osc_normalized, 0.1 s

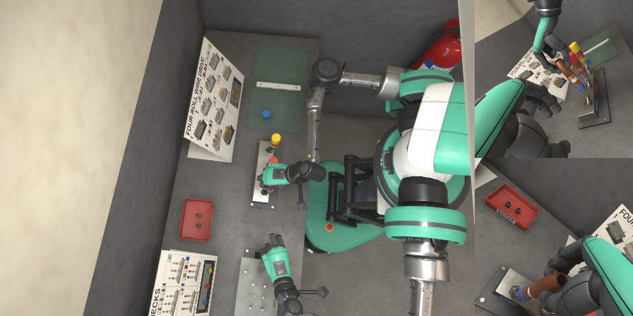R 458 99 202, 2 -2 -100, 100 0 2, 17, tips 16 29 124, 24 62 125, 5 62 125, -11 43 56, -22 42 51. L 419 304 209, 15 -38 -91, -31 86 -41, 40, tips 15 -19 124, 24 -74 126, 6 -74 125, -10 -40 66, -22 -39 60. Base. Camera 493 336 1281, 8 -28 -96, -99 -13 -5

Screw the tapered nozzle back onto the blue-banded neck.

[-0.001, 0.001, -0.018, 0.000, 0.000, 0.000, 0.95, 0.000, 0.000, 0.000, 0.000, 0.000, 0.000, 0.000, 0.000, 0.000, 0.000, 0.000, 0.000, 0.000, 0.000, 0.000, 0.000, 0.000, 0.000, 0.000, 0.000, 0.000, 0.16, 0.000, 0.000, 0.000, 0.000, 0.000, 0.000, 0.000, 0.000, 0.000, 0.000, 0.000, 0.000, 0.000, 0.000, 0.000, 0.000, 0.000, 0.000]
